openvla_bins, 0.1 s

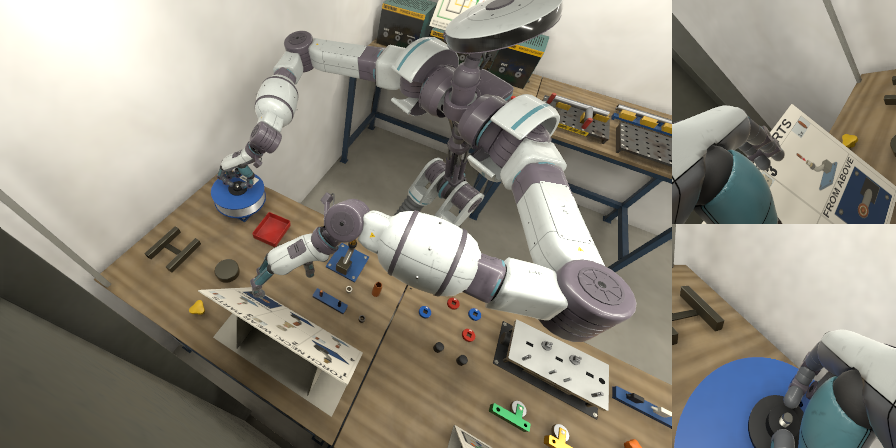R -379 -146 1196, -11 67 73, -99 -16 0, 15, tips 24 33 134, 26 81 136, 9 56 78. L -127 138 779, -18 63 76, 90 -20 38, 111, tips 21 8 153, 30 -124 155, 5 -124 155. Base. Camera 1000, 6 -59 -80

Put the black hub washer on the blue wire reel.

128 127 127 128 128 128 32 128 126 129 128 130 129 128 128 128 128 128 128 128 128 128 239 128 128 128 128 128 128 128 128 128 128 128 128
